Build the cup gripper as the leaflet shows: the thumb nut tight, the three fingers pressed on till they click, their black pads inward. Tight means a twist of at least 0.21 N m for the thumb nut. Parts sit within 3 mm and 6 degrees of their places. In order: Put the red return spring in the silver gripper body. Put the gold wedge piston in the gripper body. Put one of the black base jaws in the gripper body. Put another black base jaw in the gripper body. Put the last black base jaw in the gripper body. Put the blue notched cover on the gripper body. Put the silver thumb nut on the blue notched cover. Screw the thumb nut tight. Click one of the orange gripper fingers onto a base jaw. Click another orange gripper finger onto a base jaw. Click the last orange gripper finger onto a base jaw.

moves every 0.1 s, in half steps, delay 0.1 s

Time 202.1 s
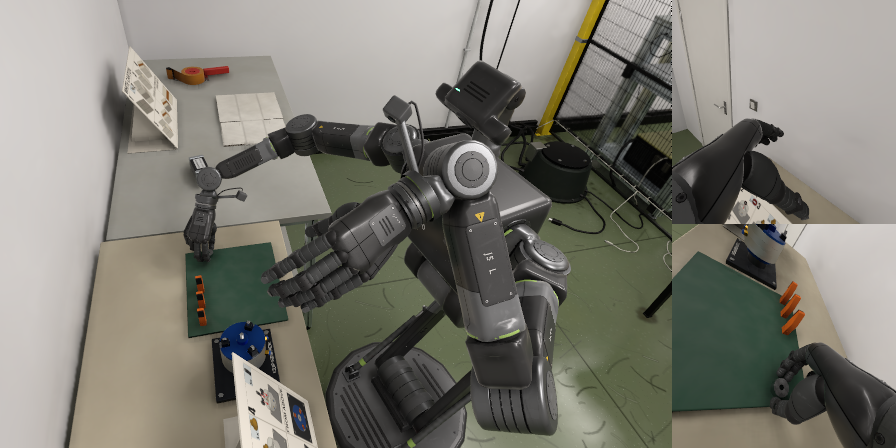C542 R424749483500600500481500402026t515526625i524567625m506567625r490540566l479539560e492676536 L495601344425564515535519592096t515512623i521394624m504394625r487393622l472396602e570637320

Rt500499500i500496500m500496500r499500500l500499500
Rt500499500i500496500m500495500l500500501
Ri500500501m500501500r500500501l500500501
Rt500504499i500502500m500500499
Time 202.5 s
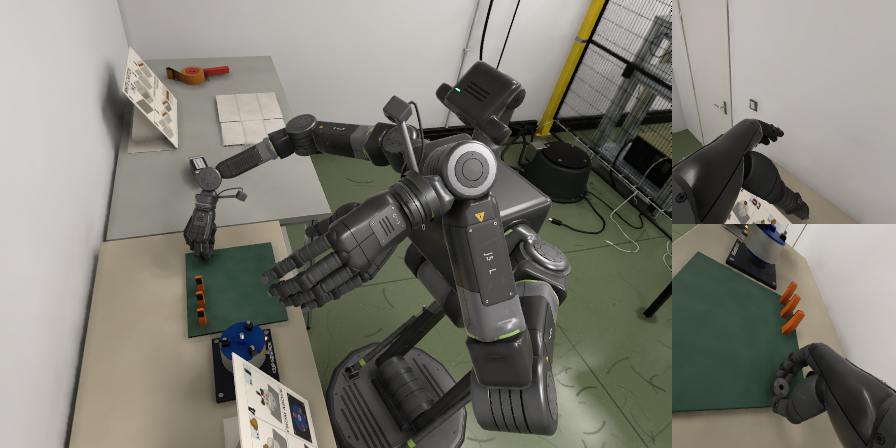C542 R424749483500600500481500402025t515525624i524565625m506565625r490540566l479539560e492676536 L495601344425564515535519592096t515512623i521394624m504394625r487393622l472396602e570637320

Rt501509498i500499499m500498499r500500497l501500497
Rt501510498i500496499m500495499
Rr500500497
Rt500507499r500500497l501500497
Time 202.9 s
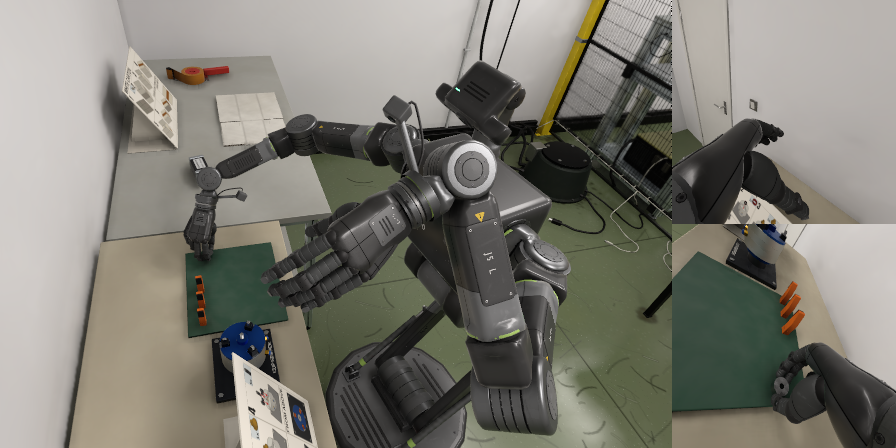C542 R424749483500600500481500402022t515529624i524566625m507566625r490540563l479539557e492676536 L495601344425564515535519592096t515512623i521394624m504394625r487393622l472396602e570637320

R505486494
R509468486500496500500i499497499r500500497
R518448464500494500500r500500497l500500498
R531436437500490500500
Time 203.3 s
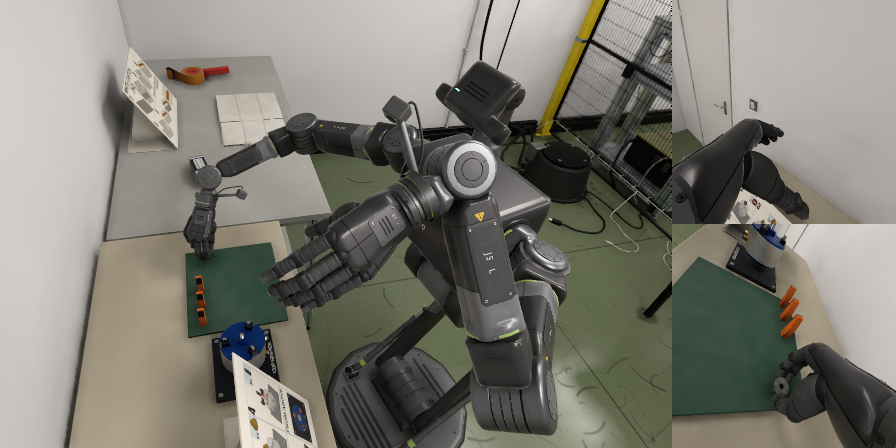C542 R424746481500600500482500402022t515528624i524566625m507566625r490540560l479539555e492675537 L495601344425564515535519592096t515512623i521394624m504394625r487393622l472396602e570637320

R541432411500490500500r500501497l500500498e493470501
R546436402500488500500
R548440397500490500500
R552444394500490500500r499501499l500501499
